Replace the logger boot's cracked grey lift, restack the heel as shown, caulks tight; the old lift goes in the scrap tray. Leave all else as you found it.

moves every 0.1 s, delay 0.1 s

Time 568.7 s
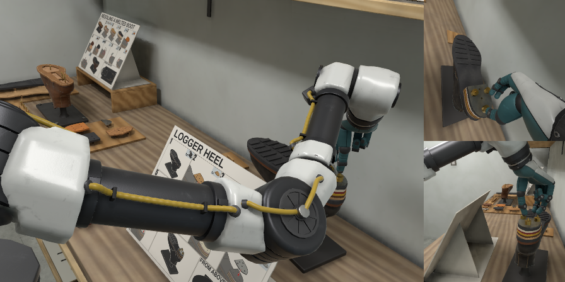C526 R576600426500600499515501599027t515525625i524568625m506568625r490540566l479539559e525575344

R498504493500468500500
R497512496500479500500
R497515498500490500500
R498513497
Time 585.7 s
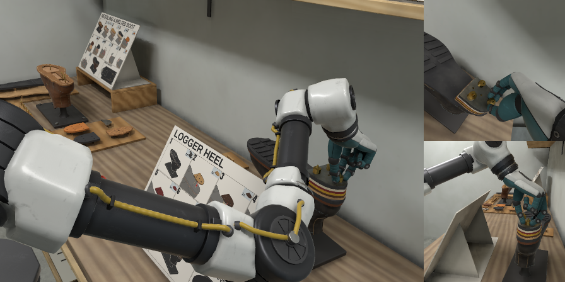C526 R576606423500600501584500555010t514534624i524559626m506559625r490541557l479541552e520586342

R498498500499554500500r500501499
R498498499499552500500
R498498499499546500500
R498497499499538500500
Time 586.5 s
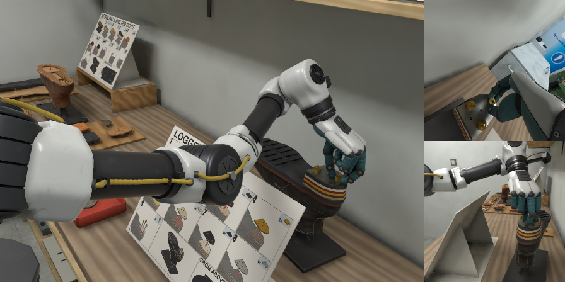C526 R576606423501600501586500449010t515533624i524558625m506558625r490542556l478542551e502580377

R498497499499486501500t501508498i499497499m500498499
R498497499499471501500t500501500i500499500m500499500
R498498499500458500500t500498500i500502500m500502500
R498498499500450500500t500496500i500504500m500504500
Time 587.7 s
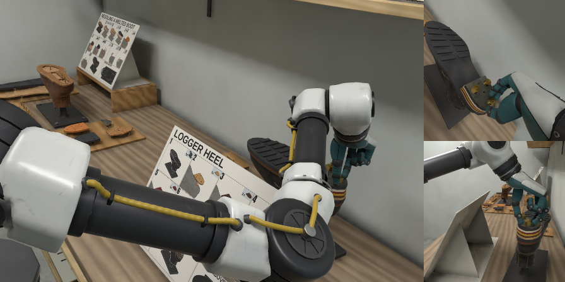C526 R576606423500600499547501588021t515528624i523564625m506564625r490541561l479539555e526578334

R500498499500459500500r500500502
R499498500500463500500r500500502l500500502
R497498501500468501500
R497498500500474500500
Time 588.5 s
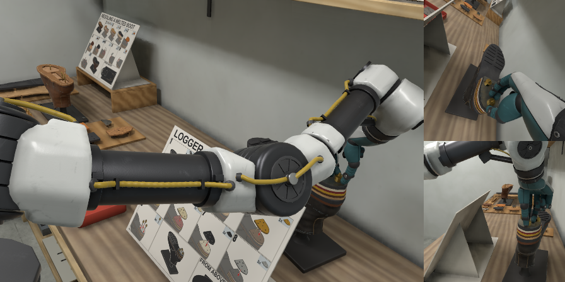C526 R576606423500600500467500595020t515529624i523564625m506564625r490540566l478539559e522569356

hold
Rt500501500i500499500
R497498499501501500500t500505500i500495500m500496501
R497498499501502500500
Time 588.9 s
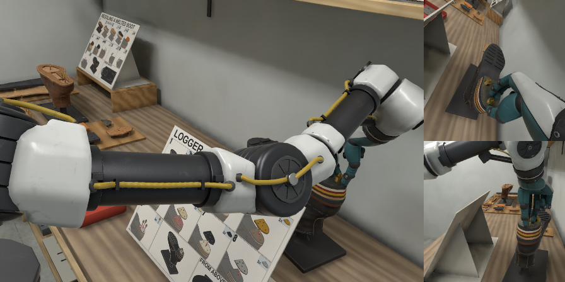C526 R576606423500600499468501595020t515529624i523564625m506564625r490540566l478539559e522569356

R498498498500503500500t500502500i500495500m500495500
R497498499500503500500t500502499i500499499m500499499
R497498499500504499500t500507498i500498499m500498499r500500499
R498498498500508499500t501512496i499496498m500496498r500500497l501500497
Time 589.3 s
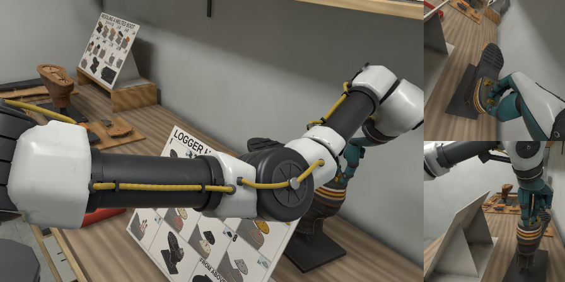C526 R576606423500600500471500596013t515531625i524560626m506560625r490540566l478539559e523570354

R498498498500518500500t502514496i499495499
R498498498500527500500t501509498i499497499m500497499r500500497
R498498498500534500500r500500497l500500498
R498498499501538500500i499496499l500500498
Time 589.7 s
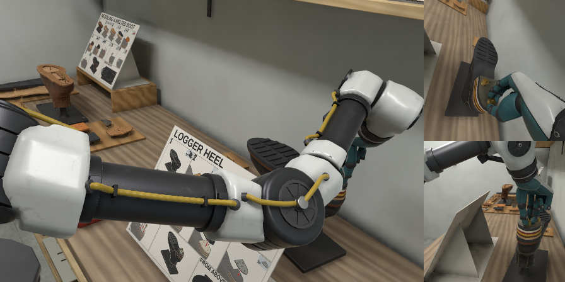C526 R576606423500600499493501600011t515534624i524560625m507560625r490540563l479539556e525575344

R498498499501541500500i499495499m499496498r500500497l500501498
R498498500501542500500t502510497m499495498r500500497l501501498
R499499500500544500500t502511496i499494498m499494497l500501498
R499499500500547500500r500501498l500501498
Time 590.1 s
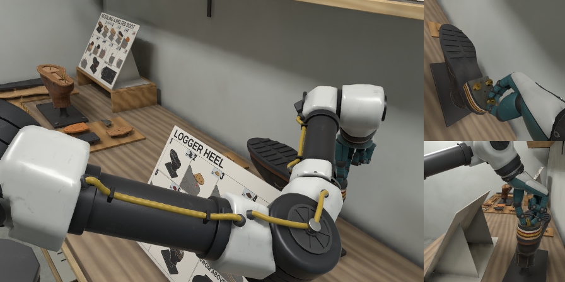C526 R576606423500600500547500588011t515534624i523560625m506560625r490540559l479540554e526578333

R499498500500551500500i499494498r500501498
R499498500500554500500m500496499l500501498
R498498500500554500500
R498498500499553500500m501498499r499501499
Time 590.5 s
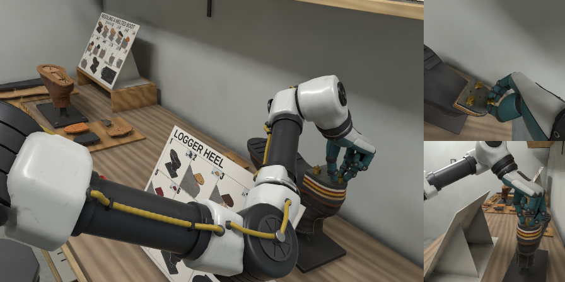C526 R576606423500600501589500546010t515534624i524559625m505558624r490541557l479541552e516589348

R498498499499552500500
R498498499499547500500
R498498499499538500500r500502499
R498498499499523500500
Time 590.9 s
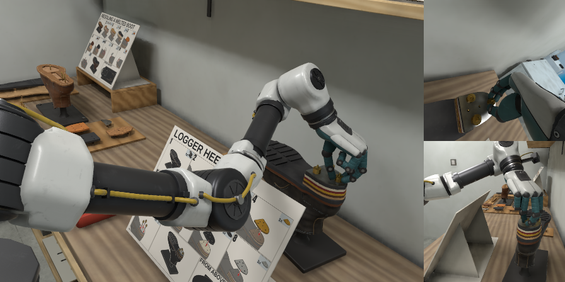C526 R576606423500600501594500467010t514533624i524559625m506558624r490542556l478542551e504586371

R498498499499510500500
Rt503508498i499497499m500498499
hold
hold
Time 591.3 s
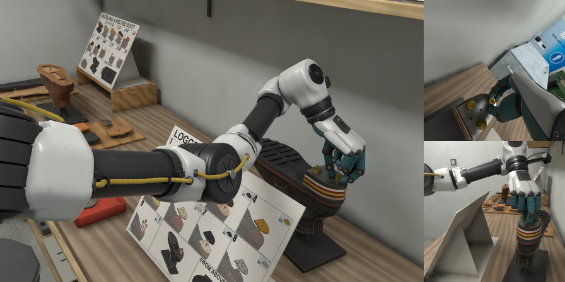C526 R576606423501600500585499448010t514533624i524559625m506559624r490543556l478542550e502580378

R499498499500486501500t501505499i500498499m500499500
R499498499500471501500t500501500i500499500m500499500
R500498498501457500500t499498500i500501500m500502500
R499498498501450500500t499497500i500503500m500503500
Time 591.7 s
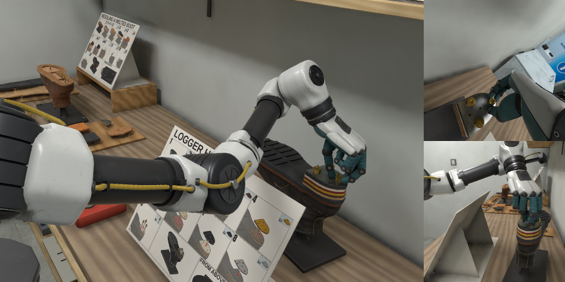C526 R576606423500600500594500465012t515533624i524560625m506559625r490543556l478542550e504584373

R499498498500446500500m500503500
R498498499500445500500
R498498499500444500500i500502500m500501500r500499501l500500501
R497497500501445501500m500502500r500498504l500499503
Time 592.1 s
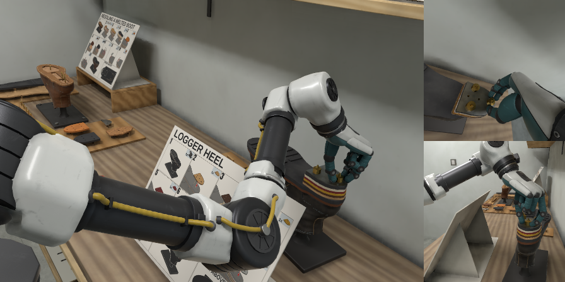C526 R576607423500600499593500537017t514530624i524563625m506562625r490543556l478542550e516589349

R498497500501449501500t500499500r500499505l501499504
R499497500501455501500i500501500r500499505l501499504
R499497500501458501500m500501501r500500504l500500503
R500497500501459501500r500500503l500499505
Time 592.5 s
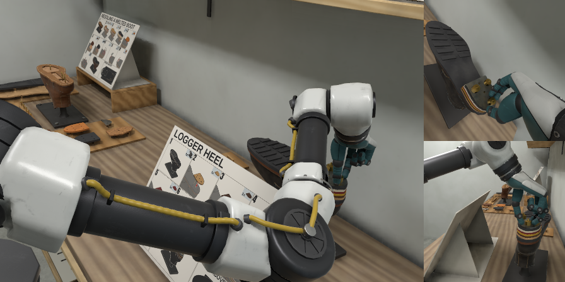C526 R576606423500600499546501589019t514529624i524564625m506564625r490542560l478541554e526578334

R500498500501460500500r500500502l501498503
R499499500501463500500r500500502l501499503
R498499500500467500500
R497498499500473500500r500500502
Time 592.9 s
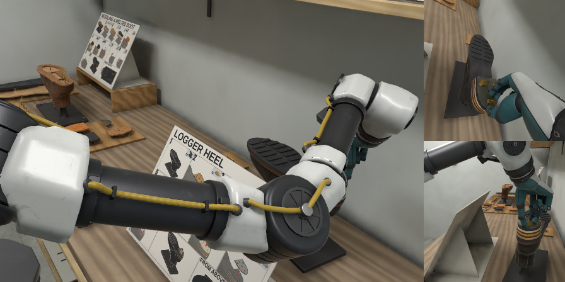C526 R577606423500600500492500600020t514529624i524565625m506565626r490541564l479539559e525574344

R495498499500484500500r500499501
R496498498500494499500r500499501
hold
hold
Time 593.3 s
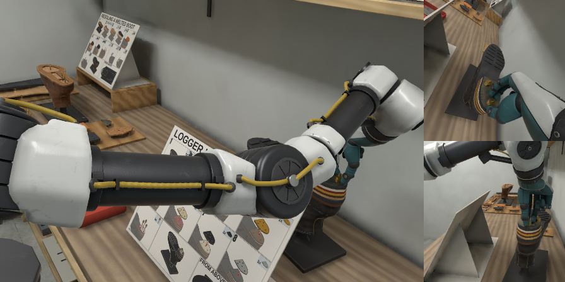C526 R576606424500600500468500595020t514529624i524565625m506565626r490541566l479539560e522569355

hold
R498498499500501500500t501502500i500498500m500497500
R498498499500502500500t501504500i500496500m500494500
R498497499500503500500i500496500
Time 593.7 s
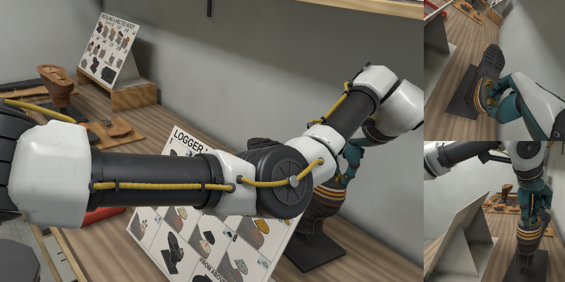C526 R576606423500600500468500595020t515530624i524564625m506564626r490540566l479539560e522569355

R497497498500503500500t500499500i500496500m500495500
R497498498500505500500i500496500
R498499498500508500500t500505499i500499500m500498499
R499498497500517500500t501508498i499499499m500497498r500500497l500500497
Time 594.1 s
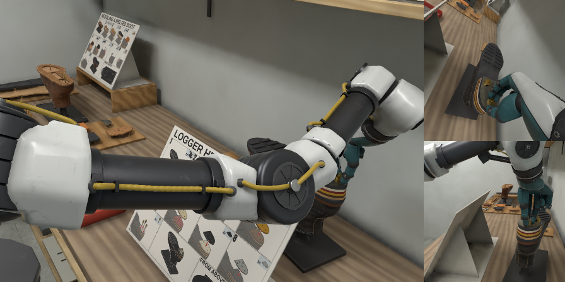C526 R576606423500600500473500596014t515530624i524559625m506559626r490540566l479539560e523571353

R499498497500527500500t501510498i499498499m500496498
R498498498500535499500r500500497l501500497
R497497499501538500500t501508498i499495499m499495498r500500497l501501498
R497497499501540500500t501510497i499494498m499494497l501501498
